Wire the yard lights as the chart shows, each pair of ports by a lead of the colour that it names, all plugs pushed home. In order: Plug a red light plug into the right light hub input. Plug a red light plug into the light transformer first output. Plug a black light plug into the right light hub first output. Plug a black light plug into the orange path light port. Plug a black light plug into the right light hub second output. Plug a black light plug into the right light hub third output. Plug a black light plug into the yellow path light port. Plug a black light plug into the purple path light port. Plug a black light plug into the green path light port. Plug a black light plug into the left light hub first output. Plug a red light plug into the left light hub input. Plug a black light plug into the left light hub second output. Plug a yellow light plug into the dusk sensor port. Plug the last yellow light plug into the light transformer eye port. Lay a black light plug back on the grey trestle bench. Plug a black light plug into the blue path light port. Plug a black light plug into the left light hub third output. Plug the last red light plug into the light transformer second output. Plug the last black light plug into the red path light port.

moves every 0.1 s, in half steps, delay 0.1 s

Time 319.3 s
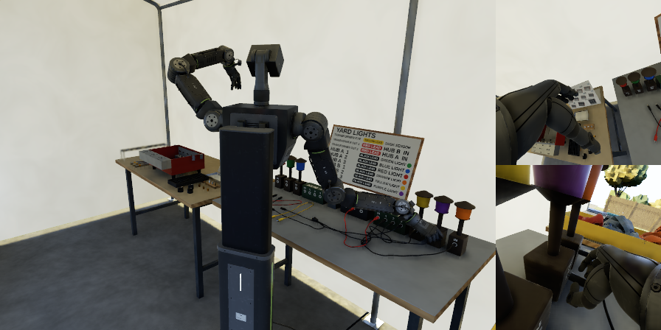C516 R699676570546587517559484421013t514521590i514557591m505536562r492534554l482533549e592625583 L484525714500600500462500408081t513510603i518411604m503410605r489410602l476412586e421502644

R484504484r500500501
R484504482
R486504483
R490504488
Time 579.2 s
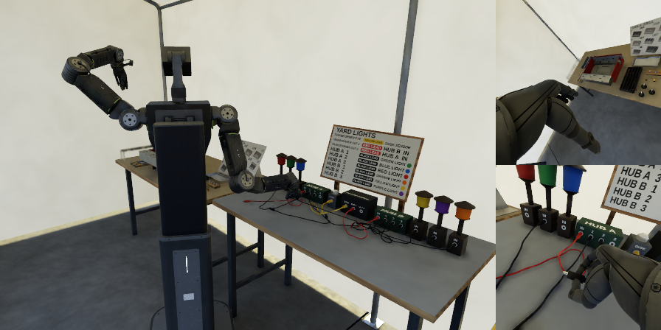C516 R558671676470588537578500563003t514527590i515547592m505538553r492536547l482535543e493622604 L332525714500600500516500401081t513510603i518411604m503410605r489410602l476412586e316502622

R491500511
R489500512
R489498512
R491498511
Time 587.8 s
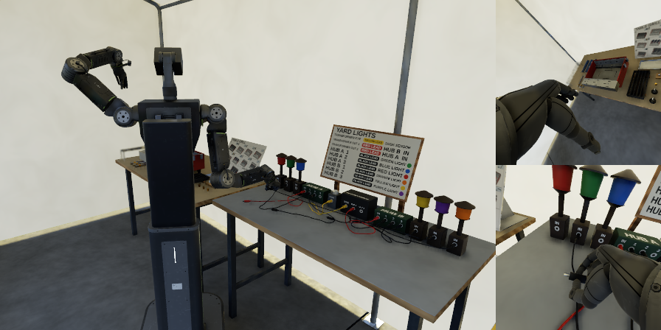C516 R533671709475588540585500553003t513527590i515547592m505538553r492536547l482535543e470627629 L323525738500600500511500401081t513510603i518411604m503410605r489410602l476412586e302502646

B503502499
hold
hold
hold
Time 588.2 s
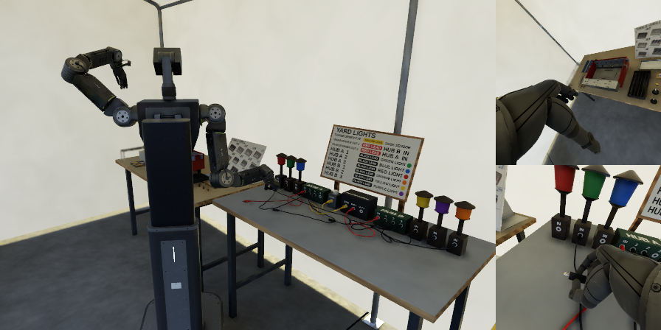C516 R532671710475588540585500553003t513527590i515547592m505538553r492536547l482535543e469627630 L322525740500600500511500401081t513510603i518411604m503410605r489410602l476412586e301502648

hold
hold
hold
Rt502509496i502491495
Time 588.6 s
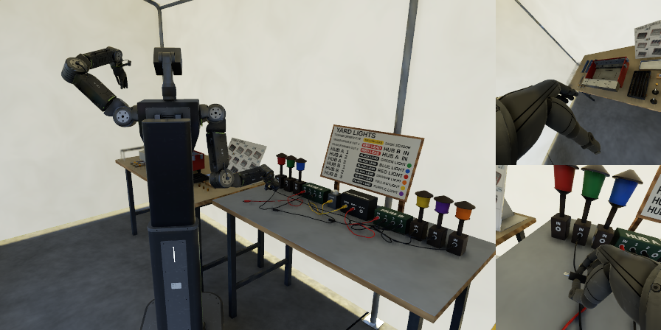C516 R532671710475588540585500553003t514527590i515547592m505538553r492536547l482535543e469627630 L323525740500600500511500401081t513510603i518411604m503410605r489410602l476412586e301502648

R502498499500498500500e510496493
R501496502e517494486
R501492502503496501500e524492482
R499490504503494501500e526490481
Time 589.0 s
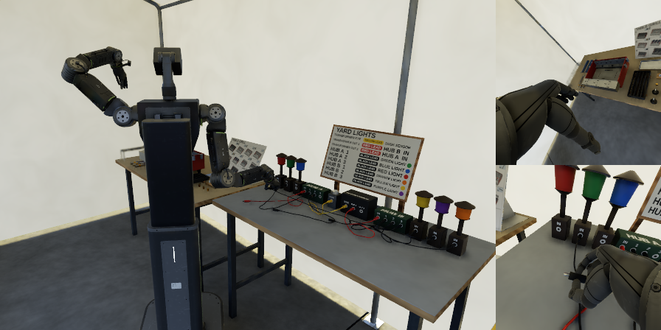C516 R532671710474588540584500554003t514527590i516547592m505538553r492536547l482535543e470627629 L323525740500600500511500401081t513510603i518411604m503410605r489410602l476412586e301502648

R501490504503492501500e530490482
R502490508503492501500e534488483
R502490506503492501500e534488483
R501488508503490501500e535486485
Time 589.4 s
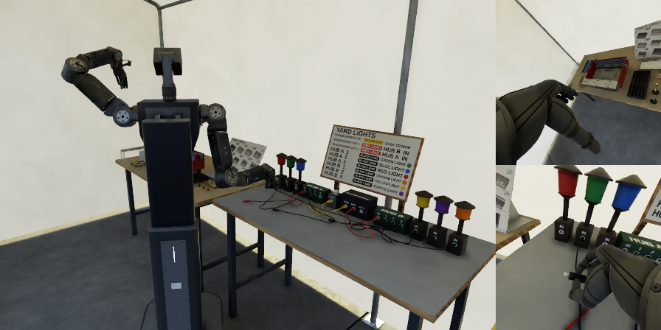C516 R532669711472587540582500558003t514527590i516547592m505538553r492536547l482535543e477625625 L323525740500600500511500401081t513510603i518411604m503410605r489410602l476412586e301502648

R502488508503490501500e535486485
R502488508503490503500e535484485
R502488506503492503500e535482485
R501488504503492503500e533484485
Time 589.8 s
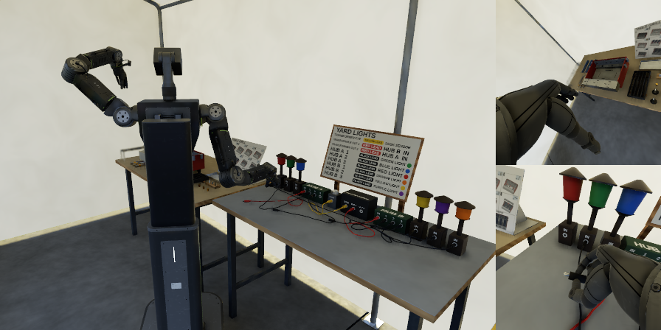C516 R533667713468586540578500562003t514527590i516547592m505538553r492536547l482535543e483622622 L323525740500600500511500401081t513510603i518411604m503410605r489410602l476412586e301502648

R499488504503492501500e527486492
R502488506503490501500e524490497
R502488508503490501500
R502488508503490501500
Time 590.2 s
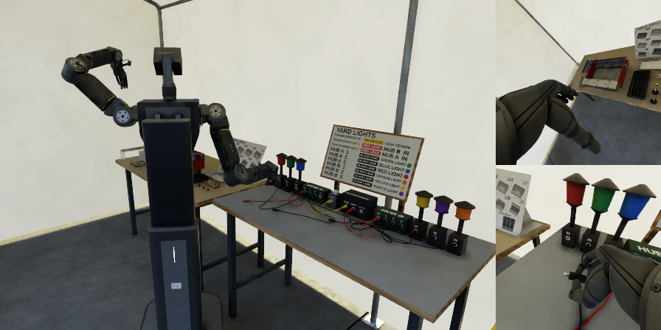C516 R533665714465585539575500567003t514527590i516547592m505538553r492536547l482535543e488620621 L323525739500600500511500401081t513510603i518411604m503410605r489410602l476412586e301502648

R502488508503492501500
R502488508503492501500
R502490506503492501500
R499490504503494501500
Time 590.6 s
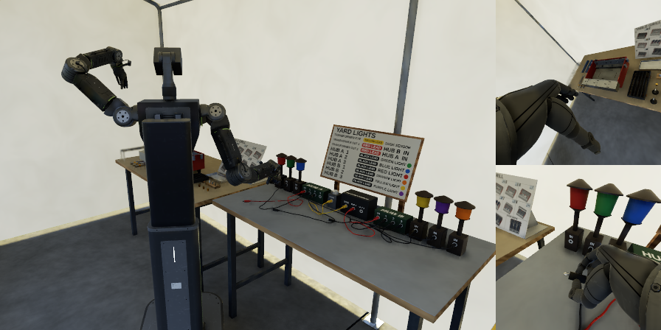C516 R533663715463584539571499570003t514527590i516547592m505538553r492536547l482535543e491619622 L323525740500600500511500401081t513510603i518411604m503410605r489410602l476412586e301502648

R499492503503496501500
R498494501501496502500
R498496501500498500500
hold
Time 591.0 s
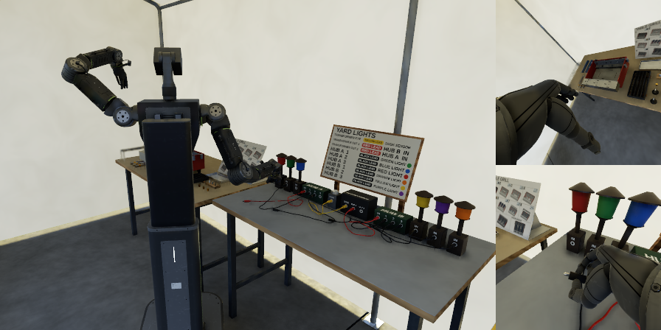C516 R533662716461584538569499572003t514527590i516547592m505538553r492536547l482535543e492618622 L323525740500600500511500401081t513510603i518411604m503410605r489410602l476412586e301502648

hold
hold
hold
hold
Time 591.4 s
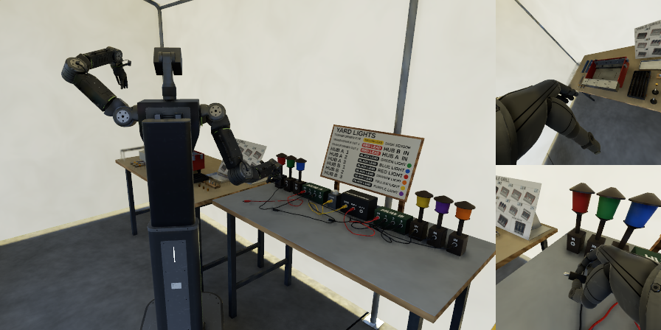C516 R533662716461584538569499572003t514527590i516547592m505538553r492536547l482535543e492618622 L323525740500600500511500401081t513510603i518411604m503410605r489410602l476412586e301502648

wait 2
B502501499
B504502499
B505503498
B507504498
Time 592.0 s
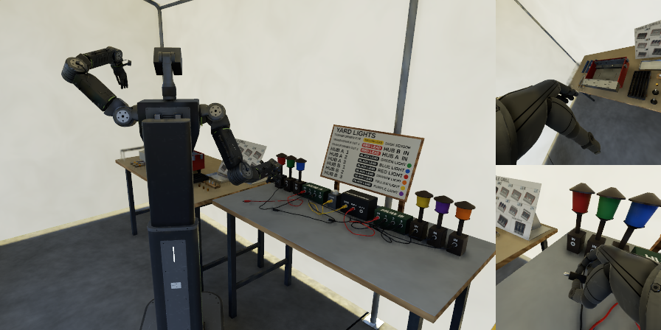C516 R533662716461584538570499572003t514527590i516547592m505538553r492536547l482535543e491618622 L323525740500600500511500401081t513510603i518411604m503410605r489410602l476412586e300502649

B509506497
B510507496
B511507495
B512507496
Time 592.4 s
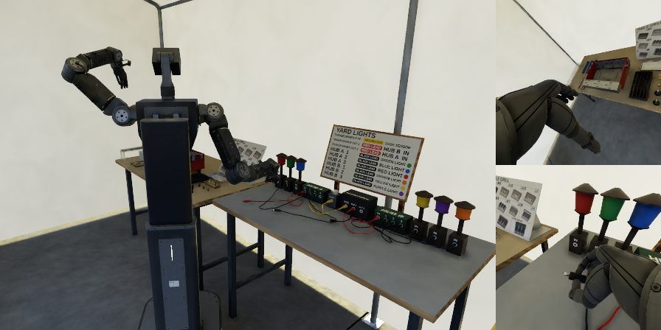C516 R531662719462584539570499571003t513527590i516547592m505538553r492536547l482535543e489618625 L321525745500600500510500400081t513510603i518411604m503410605r489410602l476412586e298502653

B513508496
B514508495
B514508495
B514508495
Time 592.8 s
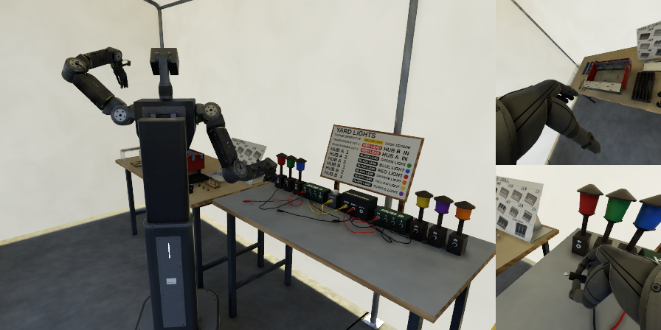C516 R528662722462584539571499570003t513527590i516547592m505538553r492536547l482535543e485618629 L319525751500600500508500400081t513510603i518411604m503410605r489410602l476412586e295502660

B513508495
B512508495
B512507495
B511506496
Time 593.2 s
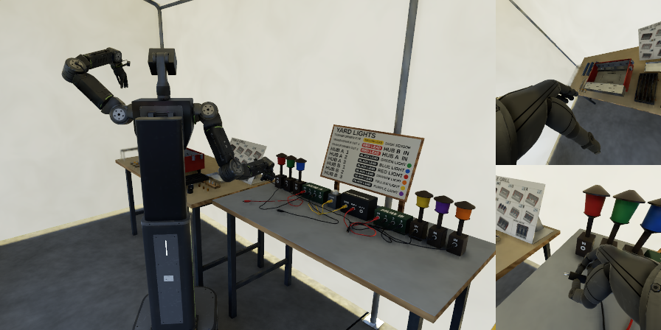C516 R525662726463584540572499569003t514527590i516547592m505538553r492536547l482535543e480618634 L316525759500600500507500400081t513510603i518411604m503410605r489410602l476412586e290502668

B509506497
B507505497
B506504498
B504502499
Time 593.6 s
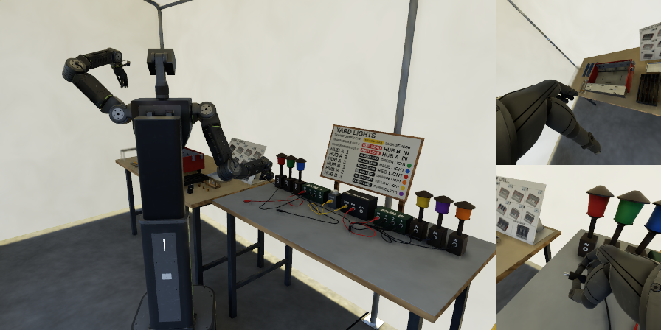C516 R523662729463584540573499568003t514527590i517547592m505538553r492536547l482535543e477618637 L315525763500600500506500400081t513510603i518411604m503410605r489410602l476412586e288502672

B502501499
hold
R501500497
hold
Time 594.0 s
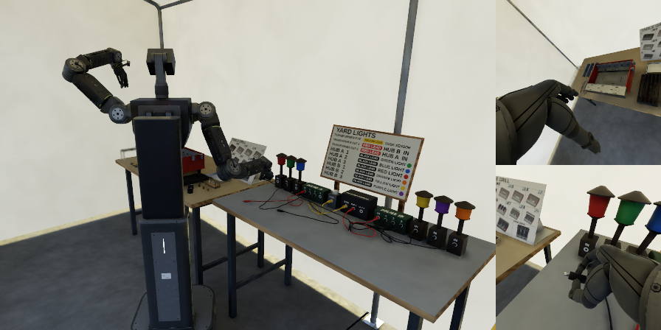C516 R523662729463584540573499568003t514527590i517547592m505538553r492536547l482535543e477618637 L315525764500600500505500400081t513510603i518411604m503410605r489410602l476412586e288502673

hold
hold
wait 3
R498498501
hold
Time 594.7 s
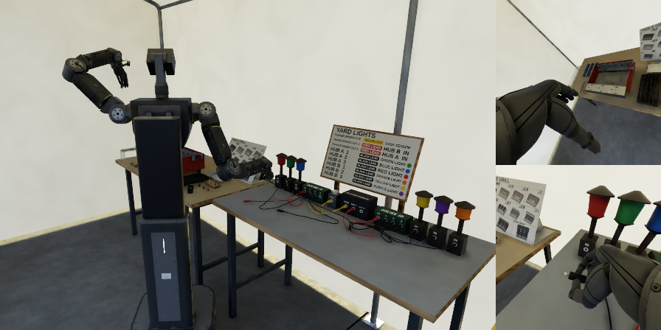C516 R523662729463584540573499568003t514527590i517547592m505538553r492536547l482535543e477618637 L315525763500600500506500400081t513510603i518411604m503410605r489410602l476412586e288502673

R497498503
R495498504
R492498507
R490498509
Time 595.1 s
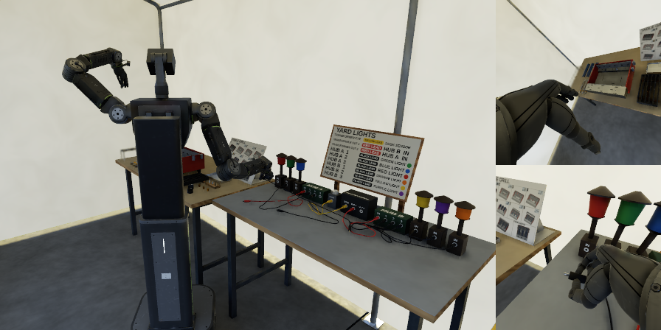C516 R523662729463584540573499568003t514527590i516547592m505538553r492536547l482535543e477618637 L315525763500600500506500400081t513510603i518411604m503410605r489410602l476412586e288502673

R490498509
R490496509
R490498509
R490498509
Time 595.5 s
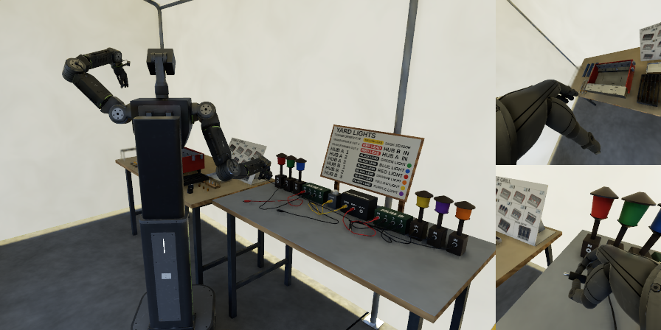C516 R522662731463584540573499568003t514527590i516547592m505538553r492536547l482535543e477619638 L315525763500600500505500400081t513510603i518411604m503410605r489410602l476412586e288502673

R489498512
R489496512500498500500
R488496510
R488498510
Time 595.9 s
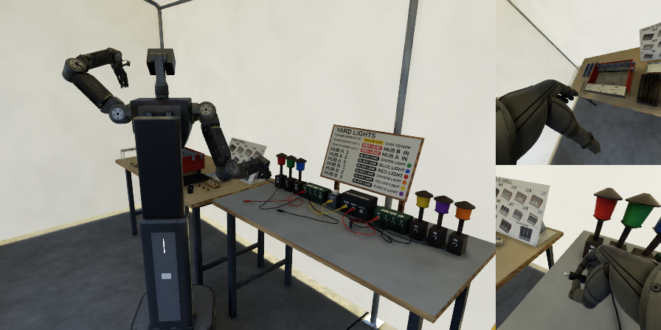C516 R520661733463584540573499568003t513527590i516547592m505538553r492536547l482535543e476620639 L315525763500600500506500400081t513510603i518411604m503410605r489410602l476412586e288502673

R488498510
R489498512
R491498511
R499498498
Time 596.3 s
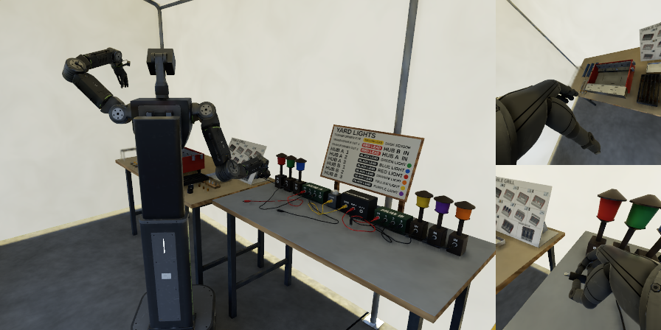C516 R518661734463584540573499569002t513527590i516547592m505538553r492536547l482535543e476620640 L315525763500600500505500400081t513510603i518411604m503410605r489410602l476412586e288502673

R503500495
hold
hold
hold
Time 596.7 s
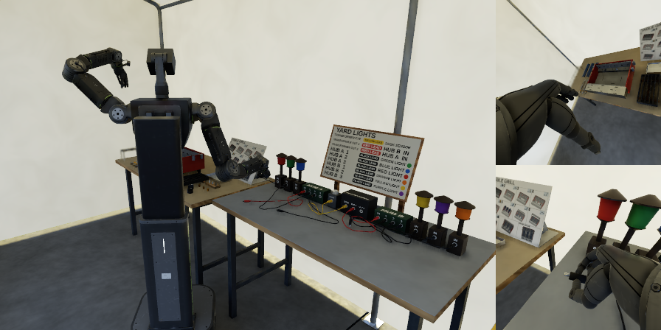C516 R519661734463584540573499569002t513527590i516547592m505538553r492536547l482535543e476620640 L315525763500600500506500400081t513510603i518411604m503410605r489410602l476412586e288502673

hold
hold
hold
hold
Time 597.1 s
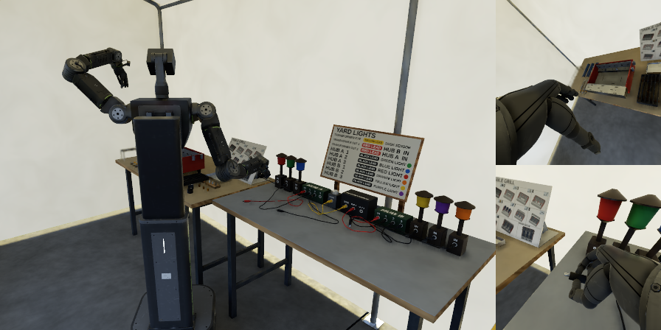C516 R519661734463584540573499569002t513527590i516547592m505538553r492536547l482535543e476620640 L315525763500600500506500400081t513510603i518411604m503410605r489410602l476412586e288502673

hold
hold
hold
hold
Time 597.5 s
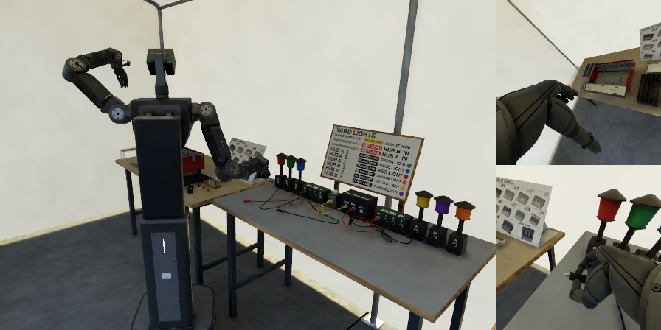C516 R519661734463584540573499569002t513527590i516547592m505538553r492536547l482535543e476620640 L315525763500600500506500400081t513510603i518411604m503410605r489410602l476412586e288502673

hold
hold
hold
R498498501
hold
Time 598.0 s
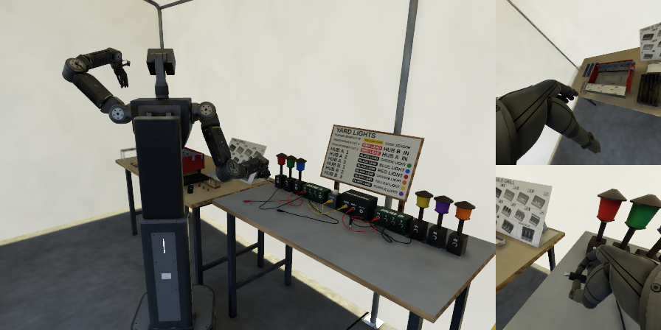C516 R519661734463584540573499569002t513527590i516547592m505538553r492536547l482535543e476620640 L315525763500600500506500400081t513510603i518411604m503410605r489410602l476412586e288502673

hold
R497496503t504509496
hold
R497494503
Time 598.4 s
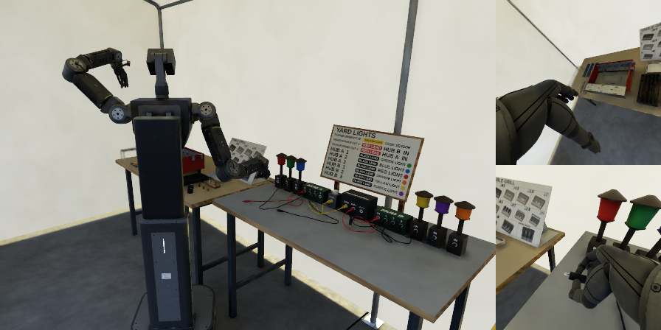C516 R519661735463584540573499569003t514527590i516547592m505538553r492536547l482535543e476620640 L315525763500600500506500400081t513510603i518411604m503410605r489410602l476412586e288502673

R495492504503500501500
R495492504
R495492504
R495492504
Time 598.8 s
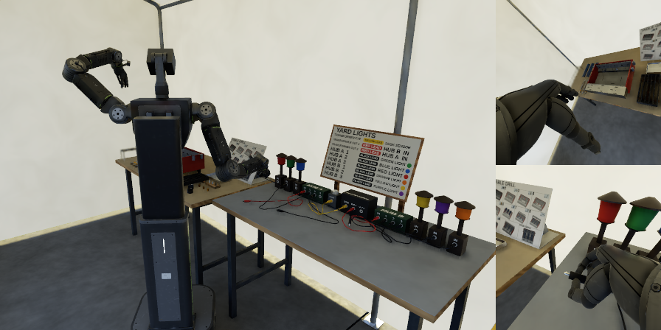C516 R518660735462583541573499569003t515527590i516547592m505538553r492536547l482535543e476620640 L315525763500600500505500400081t513510603i518411604m503410605r489410602l476412586e288502673

R495492506
R495492506
R494492506
R493492504
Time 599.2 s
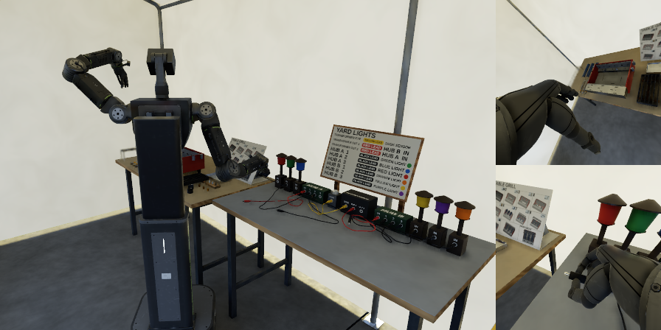C516 R518659736462583541573499569003t515527590i516547592m505538553r492536547l482535543e476620640 L315525763500600500505500400081t513510603i518411604m503410605r489410602l476412586e288502673

R493490504501500502500
R493490504
R494490506
R498498501
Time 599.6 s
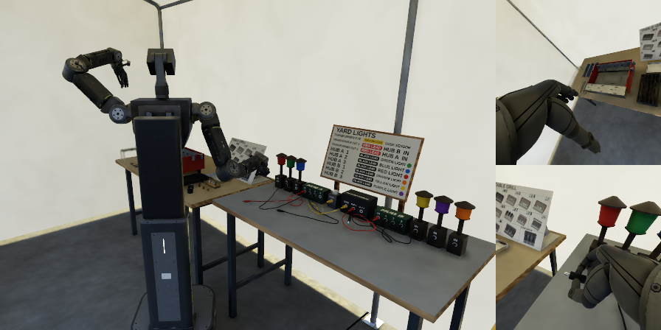C516 R518657736462583541573500569002t515527590i516547592m505538553r492536547l482535543e476620640 L315525763500600500505500400081t513510603i518411604m503410605r489410602l476412586e288502673

R497502499
R499504498
hold
hold
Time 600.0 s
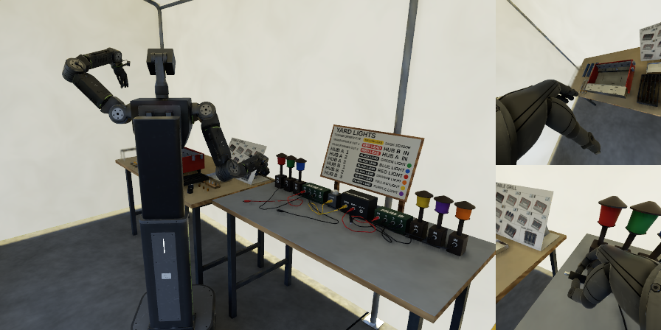C516 R517657736462583541573500569003t515527590i516547592m505538553r492536547l482535543e476620640 L315525763500600500506500400081t513510603i518411604m503410605r489410602l476412586e288502673

hold
hold
Rt501509496
hold
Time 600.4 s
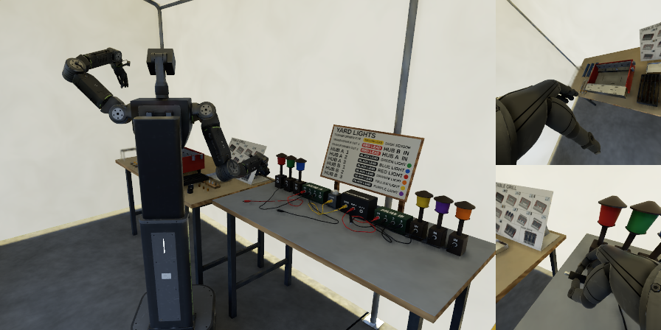C516 R518658736462583541573500569003t515527590i516547592m505538553r492536547l482535543e476620640 L315525763500600500506500400081t513510603i518411604m503410605r489410602l476412586e288502673

hold
hold
hold
hold
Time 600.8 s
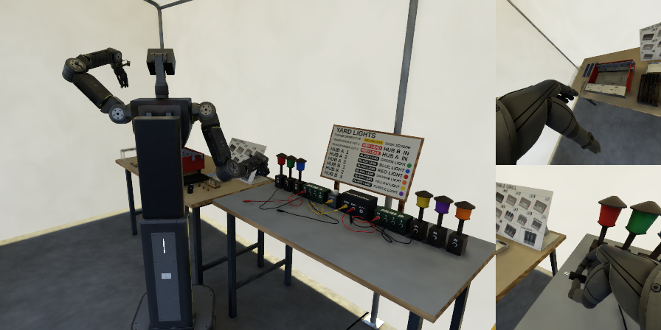C516 R518658736462583541573500569002t514527590i516547592m505538553r492536547l482535543e476620640 L315525763500600500506500400081t513510603i518411604m503410605r489410602l476412586e288502673

hold
hold
hold
hold
hold
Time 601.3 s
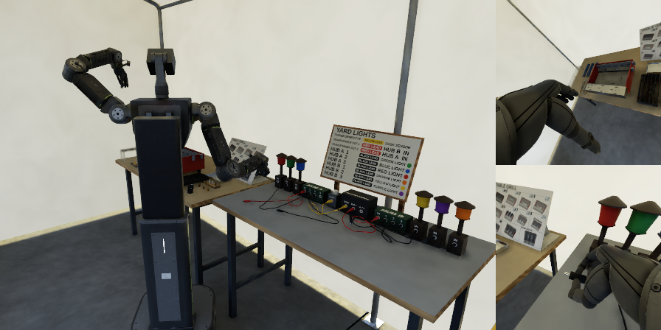C516 R518658736462583541573500569002t514527590i516547592m505538553r492536547l482535543e476620640 L315525763500600500506500400081t513510603i518411604m503410605r489410602l476412586e288502673

hold
hold
hold
hold
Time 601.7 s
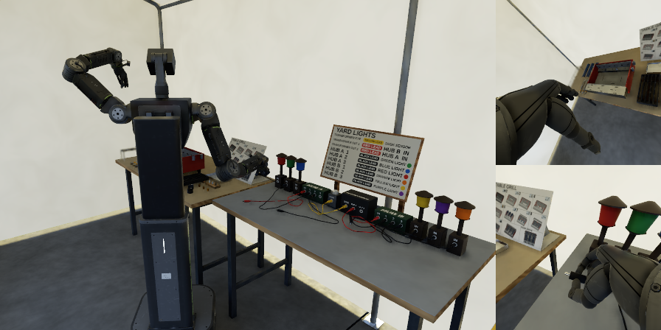C516 R518658736462583541573500569002t514527590i516547592m505538553r492536547l482535543e476620640 L315525763500600500506500400081t513510603i518411604m503410605r489410602l476412586e288502673

hold
hold
hold
hold
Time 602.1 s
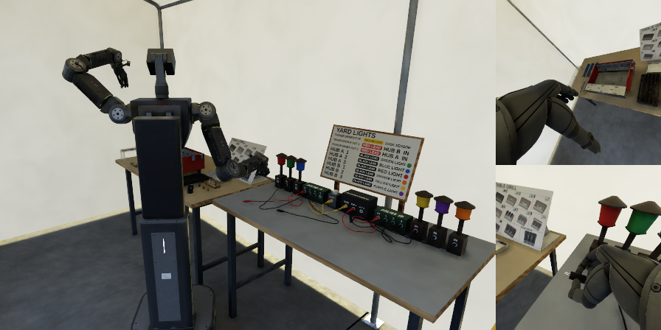C516 R518658736462583541573500569002t514527590i516547592m505538553r492536547l482535543e476620640 L315525763500600500506500400081t513510603i518411604m503410605r489410602l476412586e288502673

hold
hold
hold
hold
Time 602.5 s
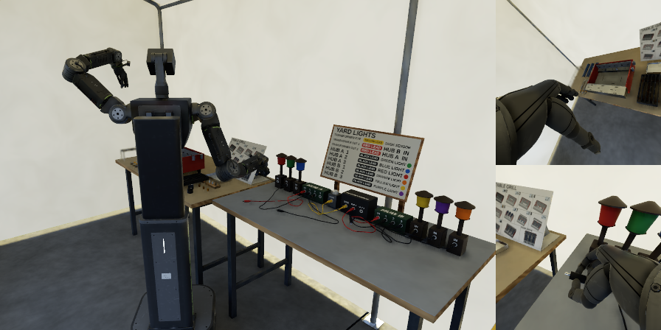C516 R518658736462583541573500569002t514527590i516547592m505538553r492536547l482535543e476620640 L315525763500600500506500400081t513510603i518411604m503410605r489410602l476412586e288502673

hold
hold
hold
hold
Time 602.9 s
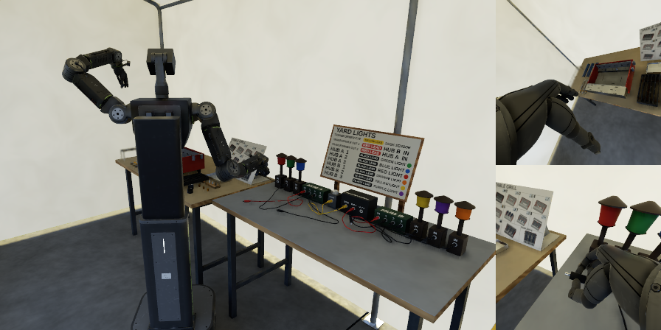C516 R518658736462583541573500569002t514527590i516547592m505538553r492536547l482535543e476620640 L315525763500600500506500400081t513510603i518411604m503410605r489410602l476412586e288502673

hold
hold
hold
hold
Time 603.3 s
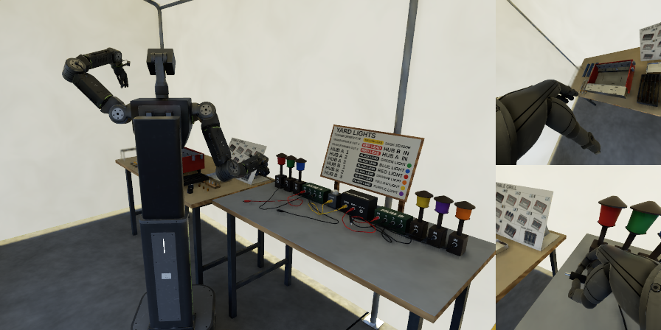C516 R518658736462583541573500569002t514527590i516547592m505538553r492536547l482535543e476620640 L315525763500600500506500400081t513510603i518411604m503410605r489410602l476412586e288502673

hold
hold
hold
hold
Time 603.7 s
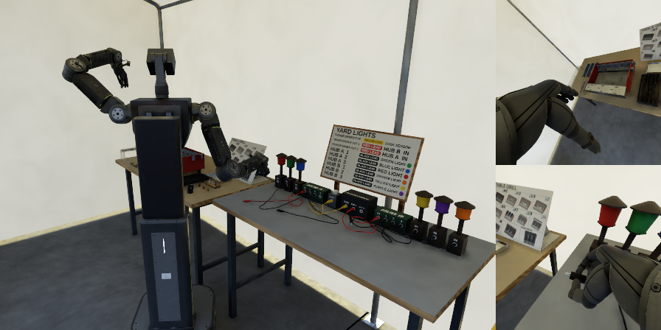C516 R518658736462583541573500569002t514527590i516547592m505538553r492536547l482535543e476620640 L315525763500600500506500400081t513510603i518411604m503410605r489410602l476412586e288502673

hold
hold
hold
hold
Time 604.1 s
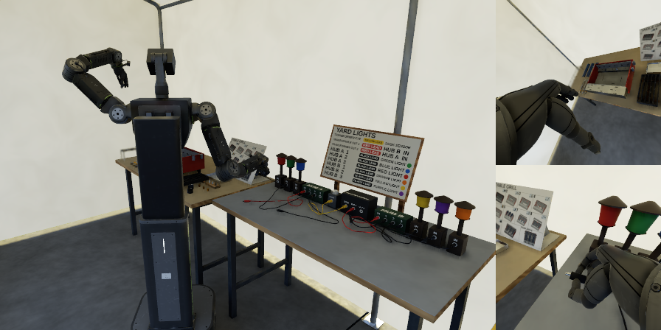C516 R518658736462583541573500569002t514527590i516547592m505538553r492536547l482535543e476620640 L315525763500600500506500400081t513510603i518411604m503410605r489410602l476412586e288502673

hold
hold
hold
hold
hold
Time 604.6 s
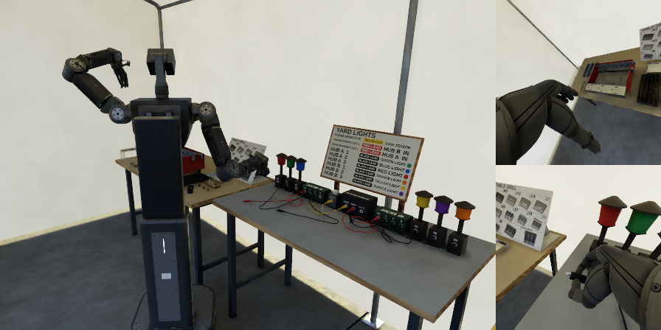C516 R518658736462583541573500569002t514527590i516547592m505538553r492536547l482535543e476620640 L315525763500600500506500400081t513510603i518411604m503410605r489410602l476412586e288502673

hold
hold
hold
hold
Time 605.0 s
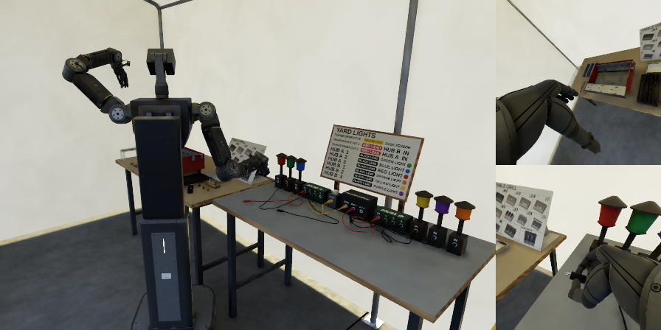C516 R518658736462583541573500569002t514527590i516547592m505538553r492536547l482535543e476620640 L315525763500600500506500400081t513510603i518411604m503410605r489410602l476412586e288502673

hold
hold
hold
hold
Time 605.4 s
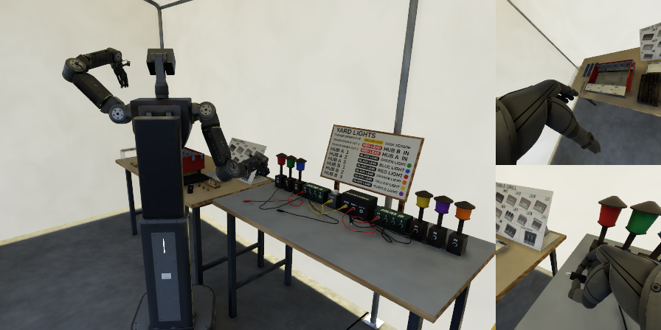C516 R518658736462583541573500569002t514527590i516547592m505538553r492536547l482535543e476620640 L315525763500600500506500400081t513510603i518411604m503410605r489410602l476412586e288502673

hold
hold
hold
hold
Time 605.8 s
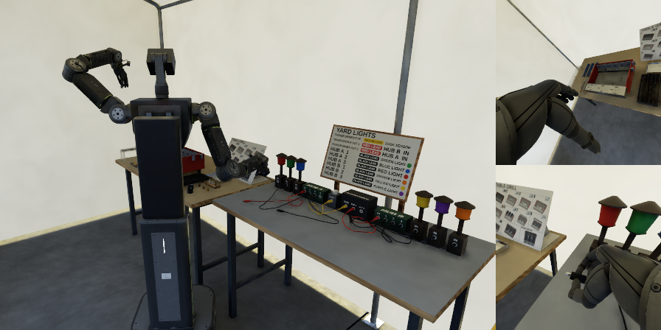C516 R518658736462583541573500569002t514527590i516547592m505538553r492536547l482535543e476620640 L315525763500600500506500400081t513510603i518411604m503410605r489410602l476412586e288502673

hold
hold
hold
hold
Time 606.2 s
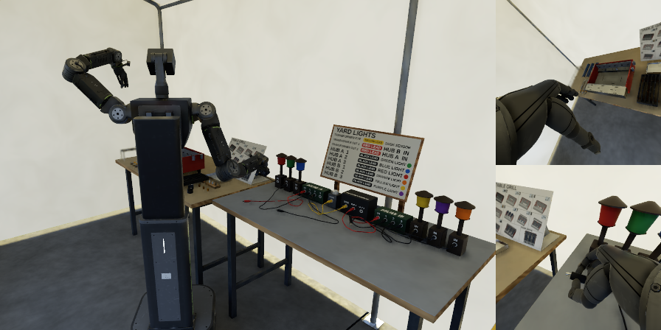C516 R518658736462583541573500569002t514527590i516547592m505538553r492536547l482535543e476620640 L315525763500600500506500400081t513510603i518411604m503410605r489410602l476412586e288502673

hold
hold
hold
hold
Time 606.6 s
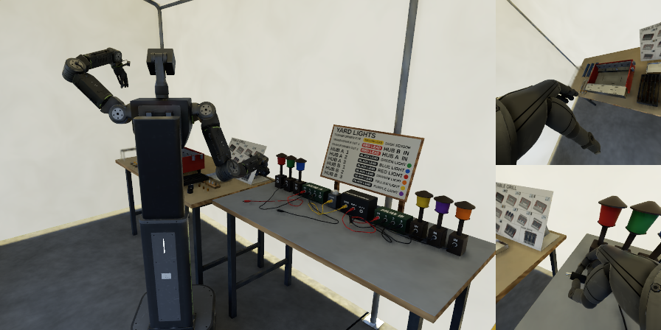C516 R518658736462583541573500569002t514527590i516547592m505538553r492536547l482535543e476620640 L315525763500600500506500400081t513510603i518411604m503410605r489410602l476412586e288502673

hold
hold
hold
hold
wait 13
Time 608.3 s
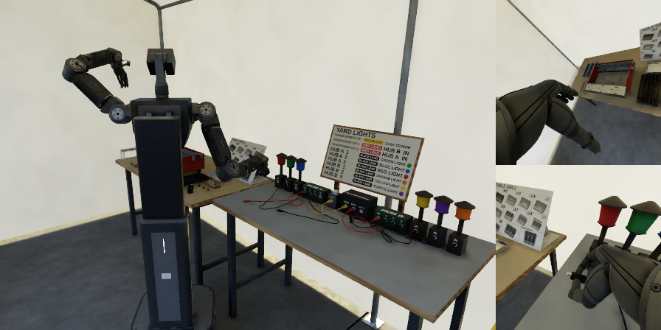C516 R518658736462583541573500569002t514527590i516547592m505538553r492536547l482535543e476620640 L315525763500600500506500400081t513510603i518411604m503410605r489410602l476412586e288502673

hold
hold
hold
Rt501508497
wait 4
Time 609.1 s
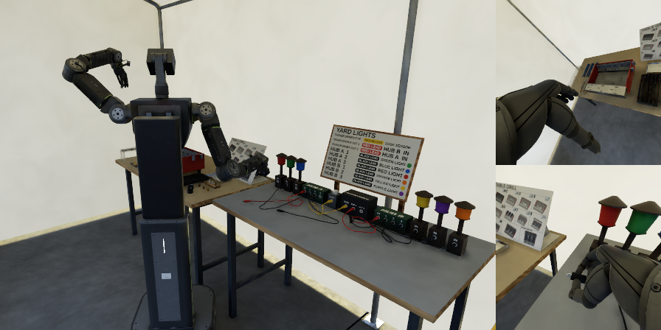C516 R518658736462583541573500569002t514527590i516547592m505538553r492536547l482535543e476620640 L315525763500600500506500400081t513510603i518411604m503410605r489410602l476412586e288502673

hold
hold
hold
hold
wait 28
